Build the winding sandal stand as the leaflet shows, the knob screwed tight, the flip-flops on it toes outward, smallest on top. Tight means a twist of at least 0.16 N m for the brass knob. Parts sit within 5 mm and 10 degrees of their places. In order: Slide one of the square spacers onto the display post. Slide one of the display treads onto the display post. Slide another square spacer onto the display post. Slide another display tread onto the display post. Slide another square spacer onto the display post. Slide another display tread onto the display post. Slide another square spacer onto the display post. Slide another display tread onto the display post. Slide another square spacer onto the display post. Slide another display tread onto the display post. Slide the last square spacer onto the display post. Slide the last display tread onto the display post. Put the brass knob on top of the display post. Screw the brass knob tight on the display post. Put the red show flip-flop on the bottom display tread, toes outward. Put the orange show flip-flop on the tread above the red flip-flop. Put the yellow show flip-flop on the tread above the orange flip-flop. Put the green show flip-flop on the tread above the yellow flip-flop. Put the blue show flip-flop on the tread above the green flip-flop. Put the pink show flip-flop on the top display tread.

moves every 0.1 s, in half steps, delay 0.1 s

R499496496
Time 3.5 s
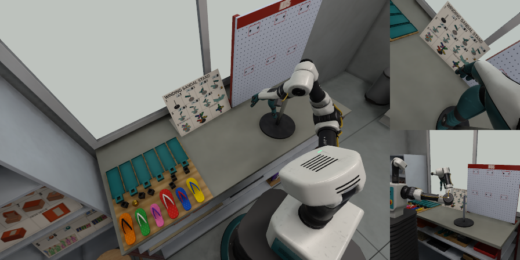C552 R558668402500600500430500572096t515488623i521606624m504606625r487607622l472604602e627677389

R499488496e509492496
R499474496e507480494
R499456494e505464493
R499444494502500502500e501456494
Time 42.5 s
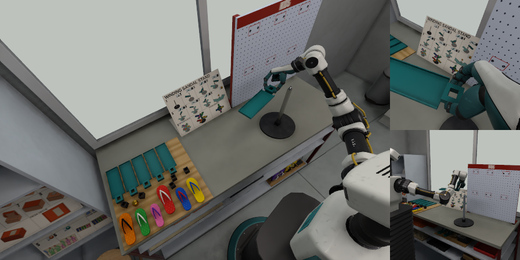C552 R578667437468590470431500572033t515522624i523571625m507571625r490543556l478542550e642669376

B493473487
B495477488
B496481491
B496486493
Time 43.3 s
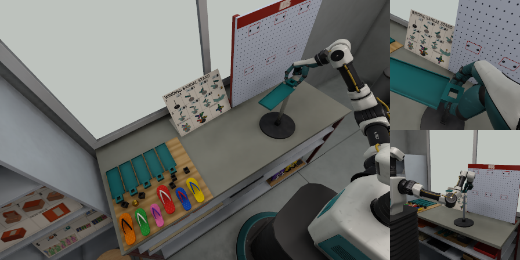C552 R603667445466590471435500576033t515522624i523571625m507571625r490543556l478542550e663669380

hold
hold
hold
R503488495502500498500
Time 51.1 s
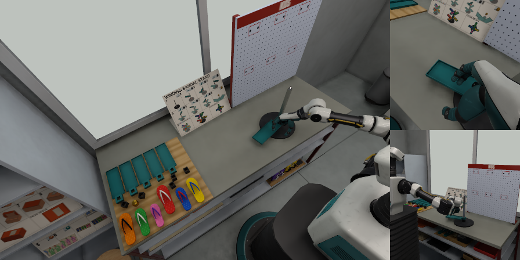C552 R593728413475591469425502566055t515512624i524582625m507582625r490540566l479540560e685673361

hold
hold
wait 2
B500500501
B501501507
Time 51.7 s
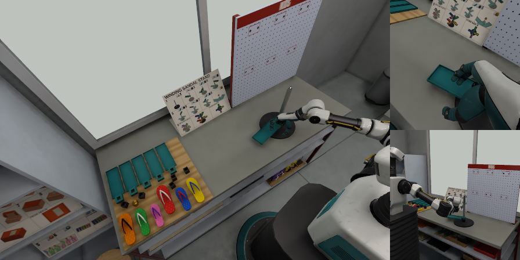C552 R591727413473592470426500567055t515512624i524582625m507582625r490540566l479540560e684677360

B503502517
B505503527
B507505537
B509506546
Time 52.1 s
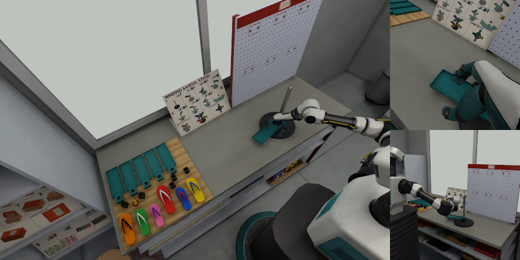C552 R581727413475592468422500562055t515512624i524582625m507582625r490540566l479540560e675677367

B510507555
B511508562
B513509569
R498498498 B513509574
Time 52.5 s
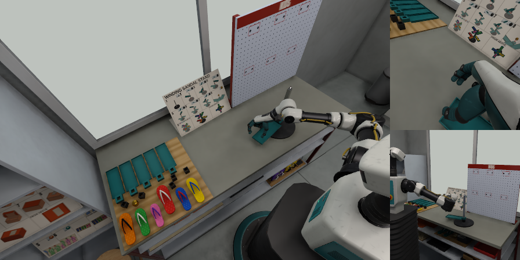C552 R552727409481592464412500547055t515512624i524582625m507582625r490540566l479540560e651678382

B514510578
B514510578
B514510579
B514510577
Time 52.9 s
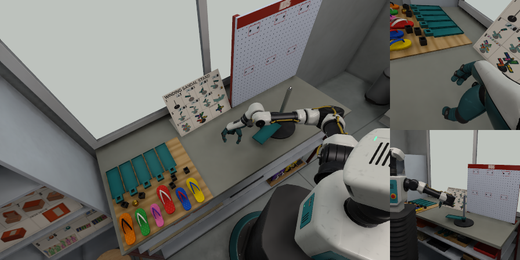C552 R519728399489592461404500528055t515512624i524582625m507582625r490540566l479540560e626678391

B513510575
B512509571
R502496498500500502500 B512508565
B511507558
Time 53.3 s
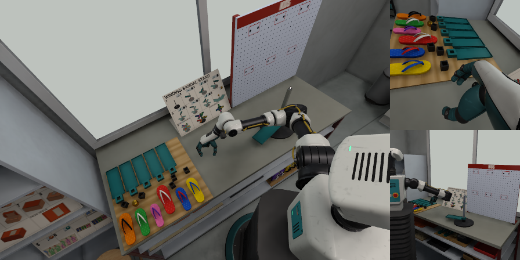C552 R485728380498592460400500505055t515512624i524582625m507582625r490540566l479540560e591678397

B509507551
B508505542
B506504533
B504503523
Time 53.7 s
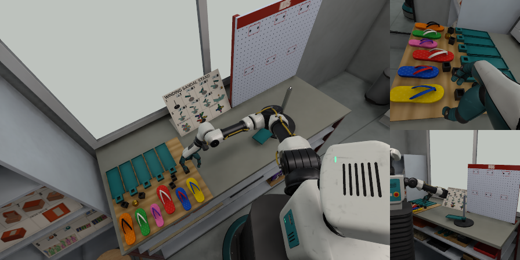C552 R465728363504592460401500490055t515512624i524582625m507582625r490540566l479540560e568677396

B502501512
hold
hold
hold
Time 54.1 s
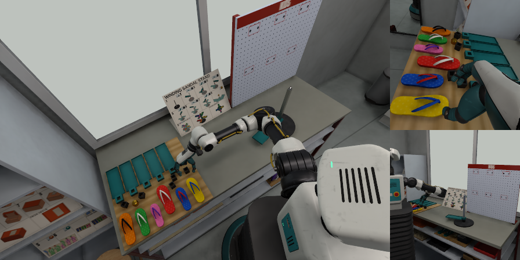C552 R460728357506592460401500485055t515512624i524582625m507582625r490540566l479540560e561677396

hold
hold
R488500503500496500500
R477502507500492500500
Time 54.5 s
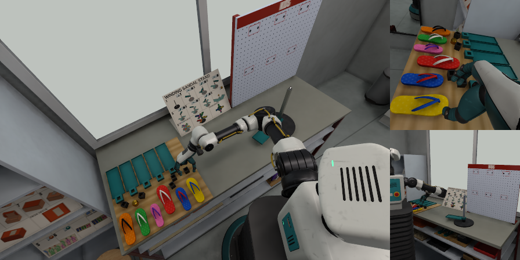C552 R460728358506592460401500485055t515512624i524582625m507582625r490540566l479540560e560679395

R457506510498486498500
R441508511498478498500
R427510512496474499500
R421510514496472499500
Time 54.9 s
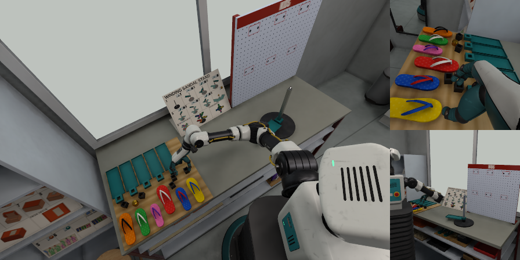C552 R451730361511591459404500473055t515512624i524582625m507582625r490540566l479540560e544698381

R431508513498474498500
R445504512498478498500
R463502510500484500500
R479500505500490500500
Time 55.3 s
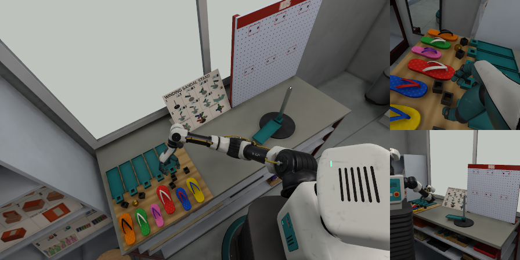C552 R437732364520589459410500456055t515512624i524582625m507582625r490540566l479540560e521698369

R492498502
hold
hold
hold
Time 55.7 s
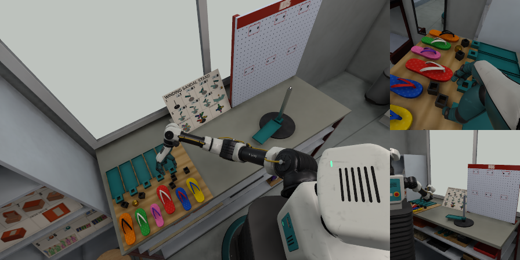C552 R435732364521589460412500453055t515512624i524582625m507582625r490540566l479540560e519697367

R505516493t500505500i500495500m500495500
R510536488502498500500
R515550484t500501500i500499500m500499500
R513550485t500510499i500496499m500496499r500500499l500500499
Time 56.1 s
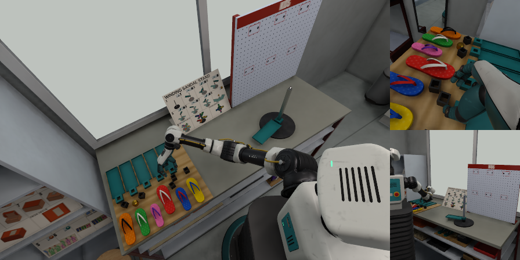C552 R436739363522589460412501452047t515516624i524578625m507578625r490540566l479540560e520699366

R511544485t499500500i500499500m499500500r501500500l500499500
R509534486t500509499i500494499m500495499r500500499l500500499
R506516490t500497501i500500501m500500501r500500501l500500501
Rt500498500i500501500
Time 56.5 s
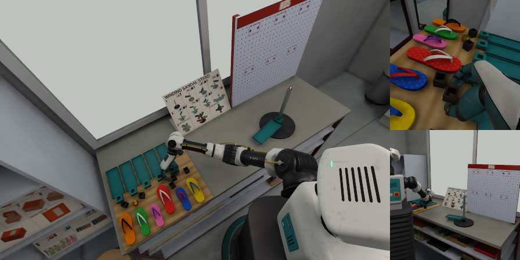C552 R438747360522589460412501452038t515522624i524574625m506575625r490540566l479539559e521702363

R502496498
Rt500498500
Rt500505500i500495500m500495500
Rt500505500i500496500
Rt500505500i500496500m500495500
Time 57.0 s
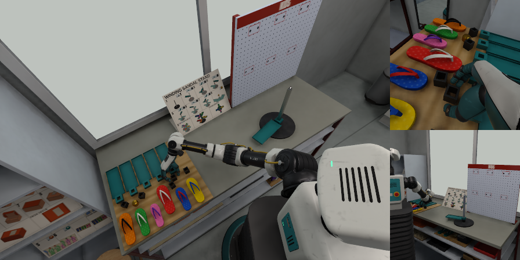C552 R438747360522589461412501453038t515520624i524574625m506573626r490540567l478539560e521702363

Rt500504500i500496500m500495500
Rt500504500i500496500m500495500
Rt500504500i500496500m500495500
Rt500504500i500496500m500494500
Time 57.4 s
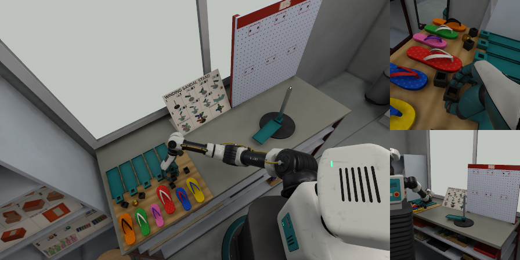C552 R438747360522589460412501453028t515525624i524569625m506567626r490540567l478539560e521702363

Rt500499500i500496500m500499500
Ri500496500
Rt500505499i500499500m500497499r500500499
Rt501514497i500498499m500493498r500500497l501500498
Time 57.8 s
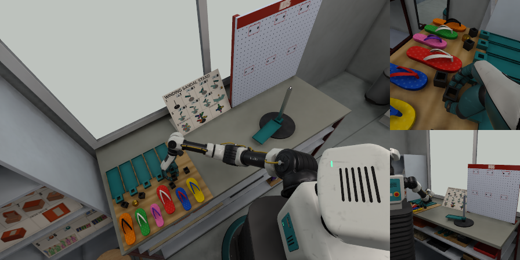C552 R438747360522589460412501453026t515524625i524565625m506566626r490540567l478539560e521702363

Rt502519495i499495498m500491497
Rt501518495i499493498m499491496r500500497l501500497
R502492498i499492498m499490496r500500497
R502472498r500500497l501500497
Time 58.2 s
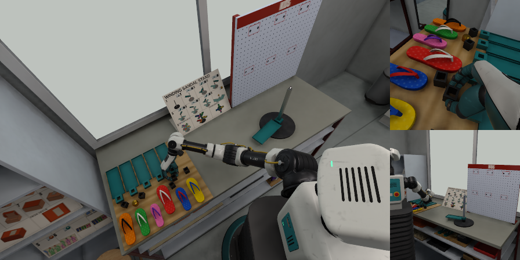C552 R438747360522589460412501453023t515527624i524566625m506565626r490540563l479539557e521702364

R502446500r500500497
R502420502r500500497l500500498
R503402505500502500500r500500497l500500498
R503388512500506500500
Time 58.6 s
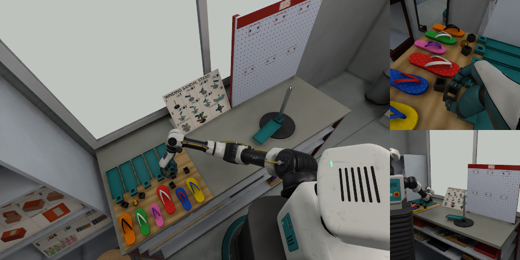C552 R438738361522589461412501453023t515527624i524565625m506565626r490540560l479539555e522701366

R502378520498510500500r500501498l500501498
R502374528498512500500
R503374530500512500500
R503380530500512500500r499501499l500501499
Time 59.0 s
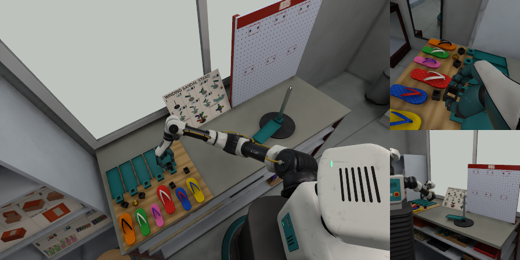C552 R438710366518589459409500460023t515527624i524565625m506565626r491541557l479540552e523690377

R502392526500512500500
R504414520500510500500
R505440511500506500500r500502499l500501499
R503468505
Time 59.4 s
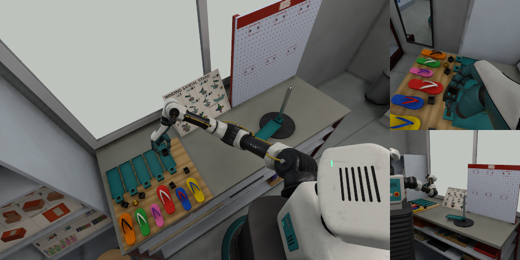C552 R438691371515589458406500466023t515527624i524565625m506565626r490541557l478541552e522683381

R502486500
hold
hold
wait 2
B497500494
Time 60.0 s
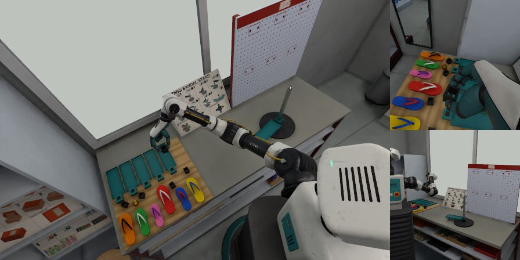C552 R438687372515589458405500467023t515527624i524565625m506565626r490543556l478542551e521682381

B491499483
B484499471
B478499460
B473498449
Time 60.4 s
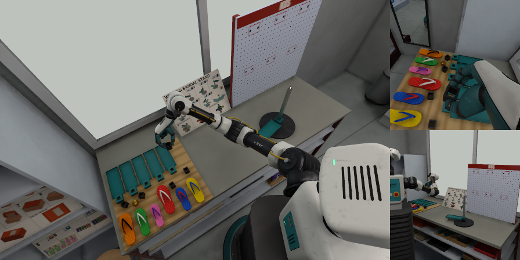C552 R449688380512589457404500473023t515527624i524565625m506565626r490543556l478542551e537681385

R505496497 B469498440
B465499433
B462499429
B460499424
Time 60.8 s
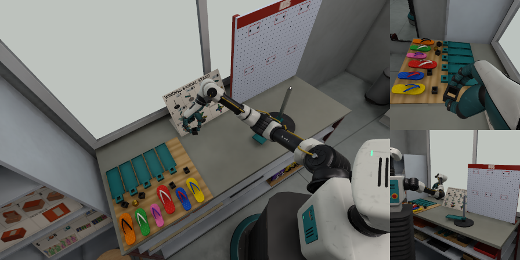C552 R486688401504589455400500492023t515527624i524565625m506565626r490543556l478542551e575682389

B460499424
B460499424
B461499427
B464499432
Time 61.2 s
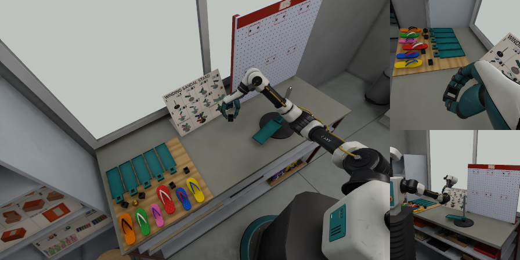C552 R535687416493589456401500515023t515527624i524565625m506565626r490543556l478542551e618682384

B468499438
B473499448
B477499457
B484499468
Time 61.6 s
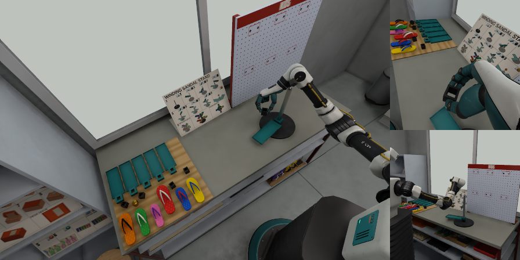C552 R571687419486589457405500531023t515527624i524565625m506565626r490543556l478542551e642682377

B490499479
hold
hold
hold
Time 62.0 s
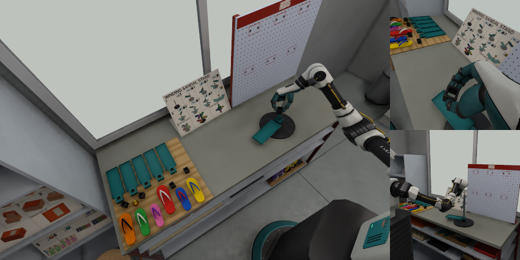C552 R586687419483589458407500537023t515527624i524565625m506565626r490543556l478542551e654682372

hold
R503494495500500500500
R503494495
hold
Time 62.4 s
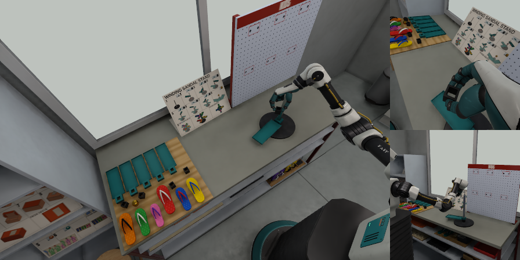C552 R585688420483589458407500537023t515527624i524565625m506565626r490543556l478542551e654682372

hold
R508474506500504500500
R516448517500510500500
R529422528500518500500
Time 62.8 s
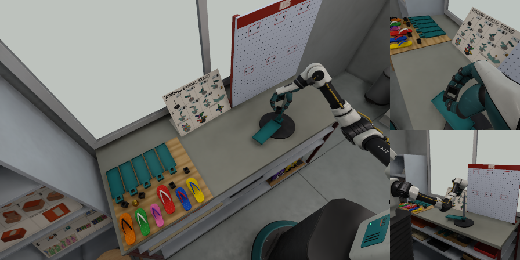C552 R585686420483589458407500538023t515527624i524565625m506565626r490543556l478542551e654681373

R538408541500524500500
R547404553500530500500
R553414564500534498500
R557444571500538498500
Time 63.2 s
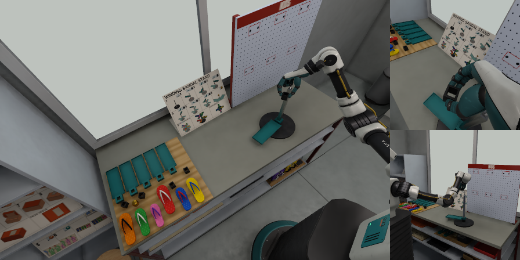C552 R594666431475589462417500556023t515527624i524565625m506565626r490543556l478542551e652668377

R552478568500536500500
R537512545502524500500
R521530522502514500500
R507524505
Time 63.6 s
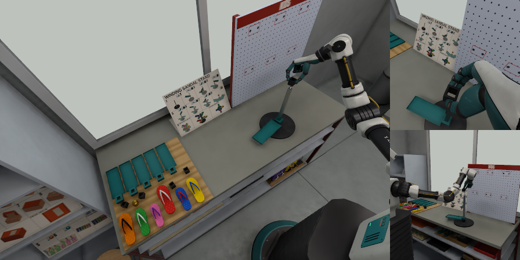C552 R603663444468589467430501571023t515527624i524565625m506565626r490543556l478542551e653665378

hold
hold
hold
hold
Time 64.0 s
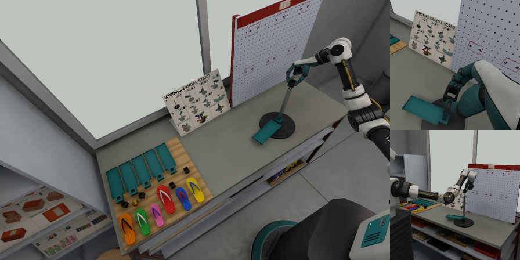C552 R603666445467589469432501573023t515527624i524565625m506565626r490543556l478542551e655666378

hold
R501498496
hold
hold
R501496496
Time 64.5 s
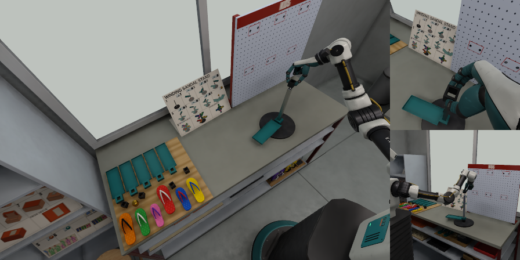C552 R604666445467589469432501573023t515527624i524565625m506565626r490543556l478542551e655667377

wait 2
R501502496500502498500
R502508498
R502512498500502498500
R502512498
